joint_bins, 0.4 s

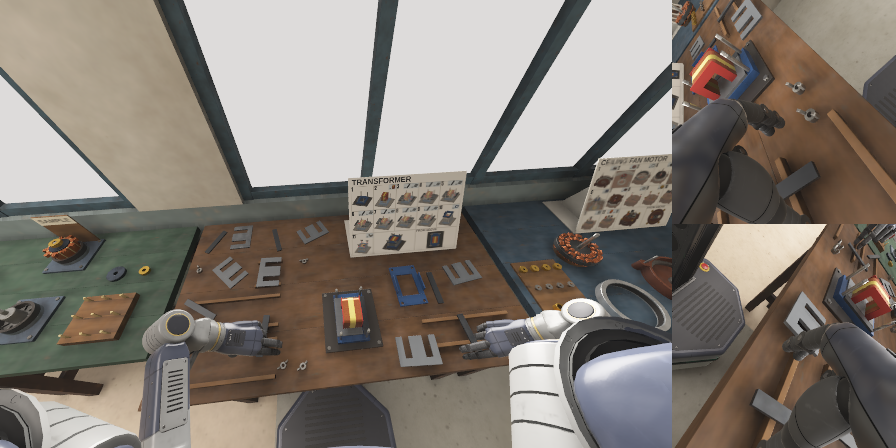R joints -59 -53 78 82 88 -93 -129, 205 -428 854, 12 1 -99, -6 100 0, 96, tips 15 -12 123, 24 106 124, 6 106 126, -10 40 66, -21 39 60. L joints -20 -16 37 108 48 -101 -107, 269 193 855, 12 -1 -99, 9 100 0, 96, tips 15 12 123, 23 -106 124, 6 -106 125, -10 -40 66, -21 -39 60. Torso joints 678. Base. Camera 108 -9 1539, 65 -7 -76, -10 -99 0

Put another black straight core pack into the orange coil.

126 130 127 125 127 130 127 196 128 141 129 128 115 128 128 115 127 128 128 128 128 128 128 128 128 128 128 128 128 128 254 128 128 128 128 128 128 128 128 128 128 128 128 128 128 128 128 128 128 128
